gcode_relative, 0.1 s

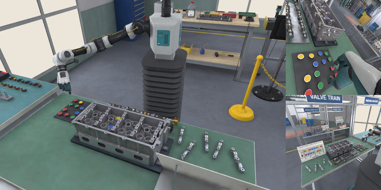R 434 -569 141, -1 3 -100, 84 54 1, 18, tips 15 24 124, 15 71 125, 6 43 74, -10 40 66, -22 39 59. Base. Camera 1360 218 853, -79 -23 -57, -27 96 -3

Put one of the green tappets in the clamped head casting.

G91 G1 X-2.8 Y-7.3 Z-21.6 A0.0 B0.0 C0.0 S18.2
